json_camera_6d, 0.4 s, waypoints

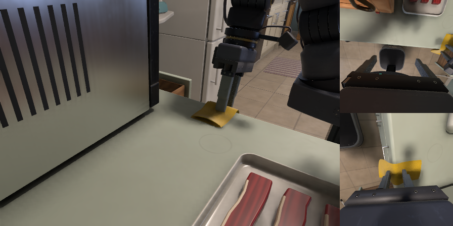R 118 -19 525, -18 94 28, -54 15 -83, 32. L 347 -84 316, -2 87 49, -82 -29 48, 110. Camera 1130, 2 -87 -49
{"right": {"position": [0.118, -0.019, 0.525], "rotation": [0.824, 0.299, -0.481, -0.539, 0.149, -0.829], "gripper": 0.032}, "left": {"position": [0.347, -0.084, 0.316], "rotation": [-0.565, 0.400, -0.722, -0.825, -0.293, 0.484], "gripper": 0.110}}

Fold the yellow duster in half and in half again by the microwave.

{"right": {"position": [0.118, -0.013, 0.531], "rotation": [0.824, 0.295, -0.485, -0.469, -0.126, -0.874], "gripper": 0.032}, "left": {"position": [0.346, -0.084, 0.316], "rotation": [-0.565, 0.398, -0.722, -0.825, -0.293, 0.484], "gripper": 0.110}}
